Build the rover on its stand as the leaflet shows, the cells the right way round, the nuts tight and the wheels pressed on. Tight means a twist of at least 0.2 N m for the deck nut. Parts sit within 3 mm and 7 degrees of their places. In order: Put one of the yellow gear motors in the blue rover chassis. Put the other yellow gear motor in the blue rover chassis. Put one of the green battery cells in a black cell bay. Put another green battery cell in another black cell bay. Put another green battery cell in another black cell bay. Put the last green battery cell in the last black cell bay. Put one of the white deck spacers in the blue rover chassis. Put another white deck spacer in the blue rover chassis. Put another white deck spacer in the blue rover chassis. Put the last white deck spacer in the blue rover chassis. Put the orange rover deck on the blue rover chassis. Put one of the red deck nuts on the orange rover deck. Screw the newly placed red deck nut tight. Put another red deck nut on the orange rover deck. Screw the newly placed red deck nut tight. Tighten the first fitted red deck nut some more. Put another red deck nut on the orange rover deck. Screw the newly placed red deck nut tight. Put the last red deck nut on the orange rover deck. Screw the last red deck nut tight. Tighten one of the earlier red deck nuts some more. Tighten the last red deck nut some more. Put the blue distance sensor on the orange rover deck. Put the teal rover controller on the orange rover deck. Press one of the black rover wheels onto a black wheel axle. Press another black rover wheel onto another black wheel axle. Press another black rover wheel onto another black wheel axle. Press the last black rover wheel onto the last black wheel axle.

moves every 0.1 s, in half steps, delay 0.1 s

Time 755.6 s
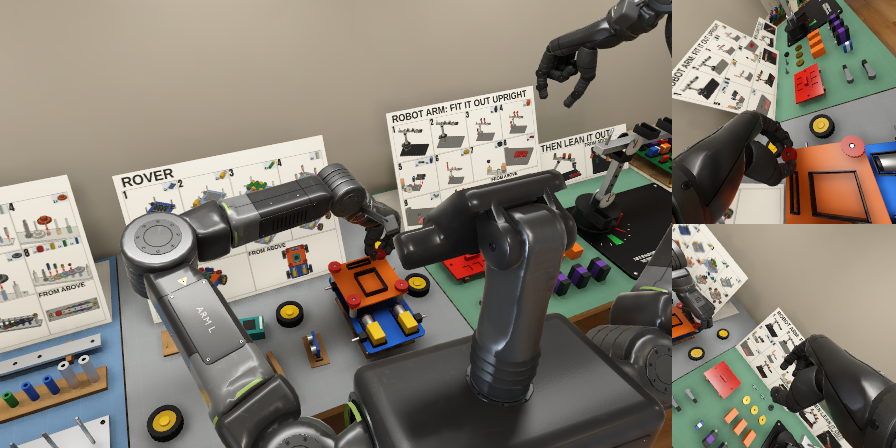C540 R595588441501600499433502574017t515524624i515569626m506544574r490540566l479540559e646599391 L522664425500600499424500435017t515471624i524439625m507439625r490457556l478458551e439612364

L500498496501582498500
L499498497501582498500
L499498497501582498500
L497498497502582501500e554526538
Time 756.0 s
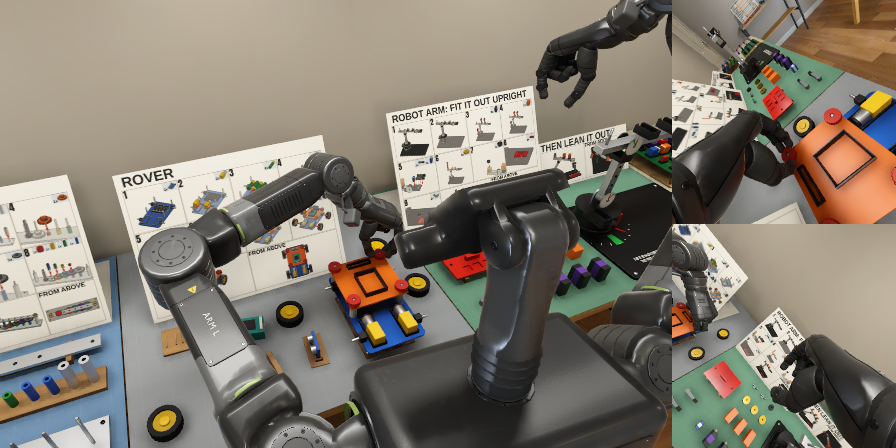C540 R595588441501600499433502574017t515524624i515569626m506544574r490540566l479540559e646599391 L522664425501600500403501478017t515471624i524439625m507439625r490457556l478458551e441622369

L497498497502582501500
L496498499502582501500
L496498499500582500500e579496539
L496498499500582500500
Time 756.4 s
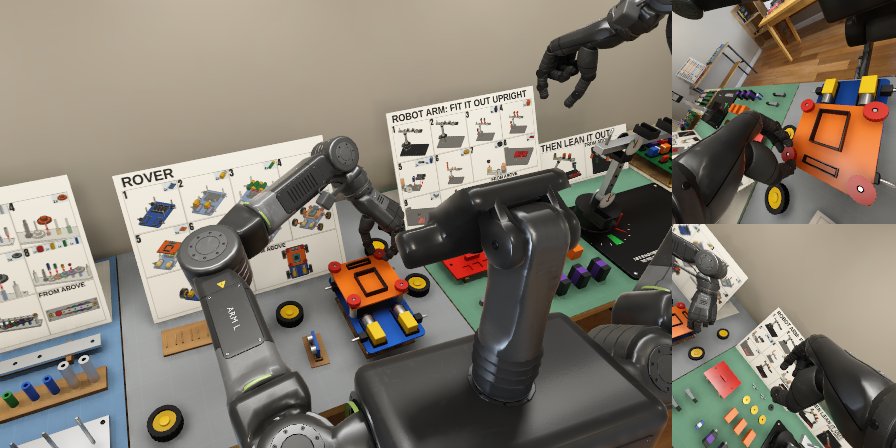C540 R595588441501600499433502574017t515524624i515569626m506544574r490540566l479540559e646599391 L522664424501600500408501539017t515471624i524439625m507439625r490457556l478458551e453627376

L497498497499582502500
L497498497500580500500e591482525
L497498497502580501500
L499498497502578501500e592460512
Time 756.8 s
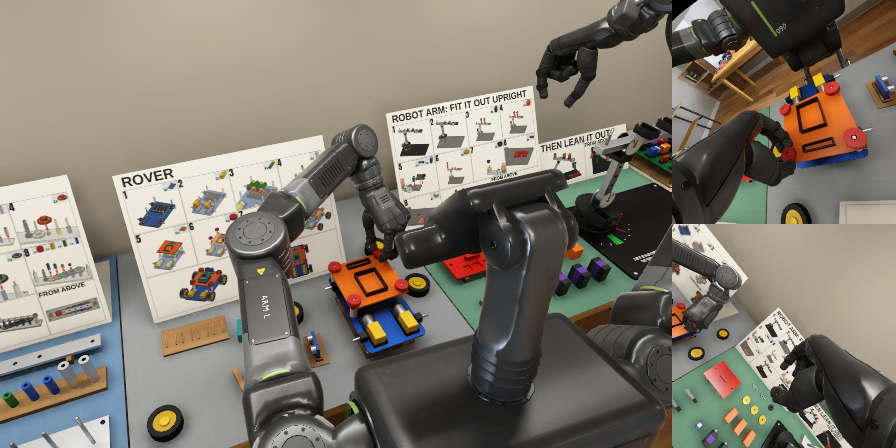C540 R595588441501600499433502574017t515524624i515569626m506544574r490540566l479540559e646599391 L522664424501600499442502581017t515470624i524439625m507439625r490457556l478458551e469625382

L501500496501570503500e588446504
L501496498501558503500e581434495
L499498497500540500500e564450490
L499498497501526498500e547468495
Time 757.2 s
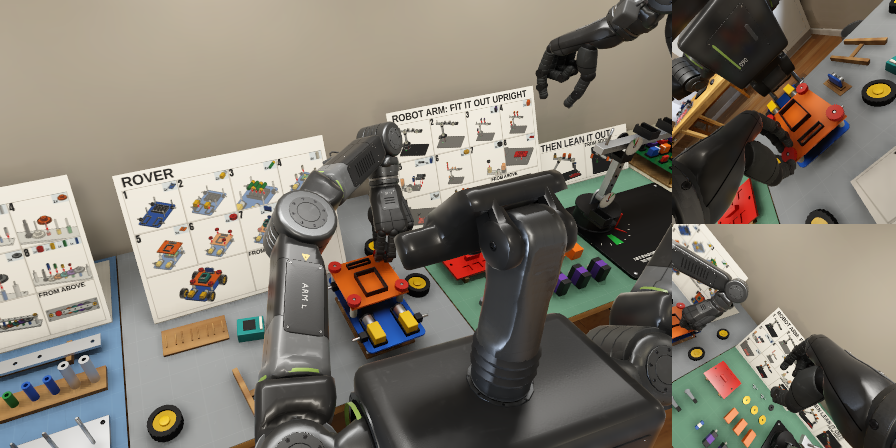C540 R595588441501600499433502574017t515524624i515569626m506544574r490540566l479540559e646599391 L522664423500600499482501598017t515471624i524439625m507439625r490457556l478458551e484615383

L497498497501514498500
L497498497
Lt498490497
hold
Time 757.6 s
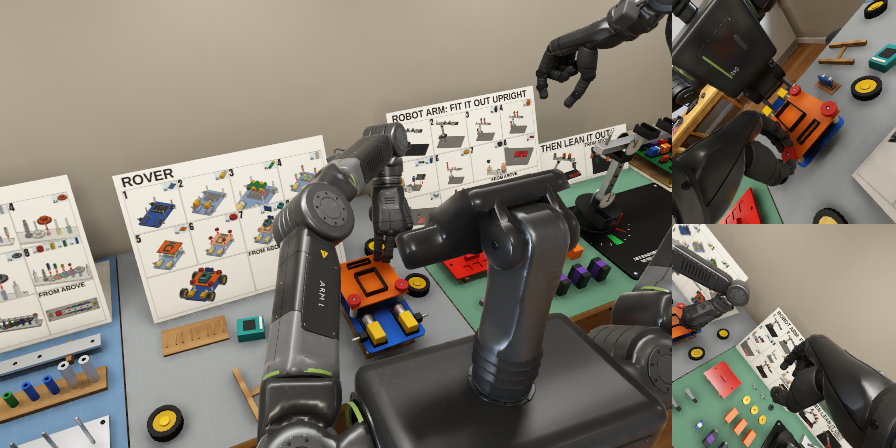C540 R595588441501600499433502574017t515524624i515569626m506544574r490540566l479540559e646599391 L522664423501600499491501600017t515471624i524439625m507439625r490457556l478458551e490611382

hold
R493504491t500504501i500494500 Lt500495499i499503499m500502499
R485514483500502500500 Lt501500500i500499500m500501500
R472530472500504500500t500505500i500494500 Lt501501500m500499500
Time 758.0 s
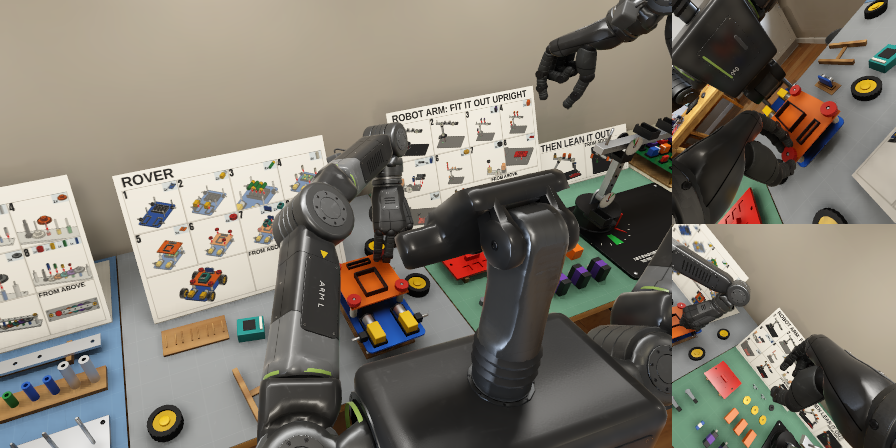C540 R595588441501600499433502574016t515525624i515568626m506544574r490540566l479540559e646599391 L522664423501600499491501600017t515471624i524439625m507439625r490457556l478458551e490611382

R461540461500506500500t499506500i500494500 Lt500502500i500499500m500498500
R452550453500506500500t499506500i500494500 Lt500502500i500498500m500498500
R448552452500506500500t500505500i501493500 Lt500503500i500497500m500497500
R446552451500506500500t500506500i501493500e514514492 L499498497500496500500t500507500i500491500m500491500r500501502l500502503
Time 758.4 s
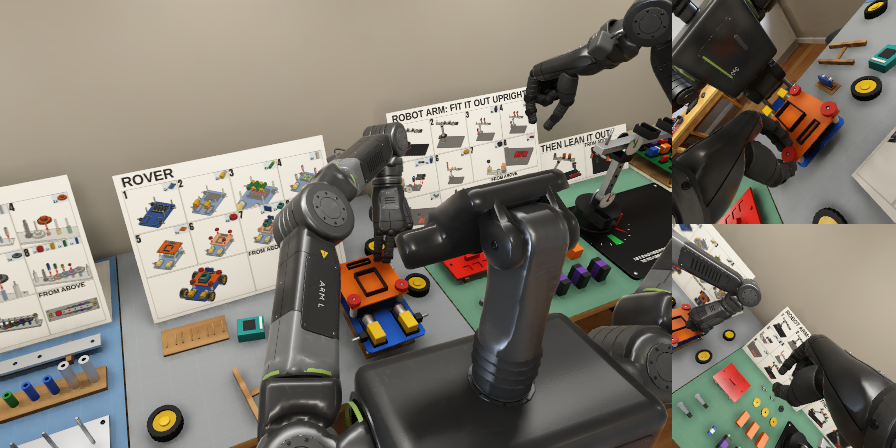C540 R587597433501600499436502576004t515532625i516559626m506544574r490540566l479540559e650603390 L521664423501600499491501600022t516473624i524436625m507436625r490457556l478458551e490611382

R446550451500506500500t500506500i501493500 L499498497500492500500t500505500r500502506
R446550451500506500500t500506499i501494499 L500498496500484500500r500501505l501502506
R446550451t500506499 L498496495498478499500r500501503l501500504e481514505
R448550452500506500500t501505498i501494498 L498498495496472500500r500500502l501500502
